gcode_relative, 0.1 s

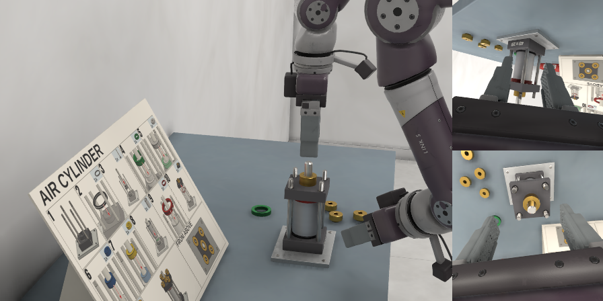R 483 -14 203, -1 0 -100, -23 97 0, 86. L 367 73 88, 66 -48 -57, 59 81 0, 42. Base. Camera 173 1162 633, 34 -87 -35, -93 -37 1

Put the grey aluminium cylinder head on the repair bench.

T1 G91 G1 X0.1 Y0.2 Z-13.0 A0.0 B0.0 C-1.0 S85.9
